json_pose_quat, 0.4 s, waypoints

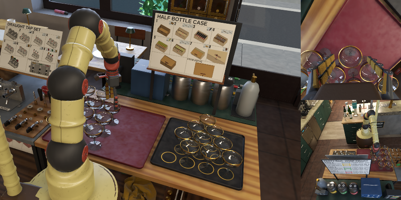R 618 49 144, 0 -1 -100, -82 -57 1, 110. Camera -522 -349 944, 83 14 -54, 21 -98 7
{"arm": {"position": [0.618, 0.049, 0.144], "rotation": [0.006, 0.886, -0.463, 0.001], "gripper": 0.110}}

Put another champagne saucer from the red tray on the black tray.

{"arm": {"position": [0.617, 0.053, 0.143], "rotation": [0.002, 0.886, -0.464, 0.000]}}
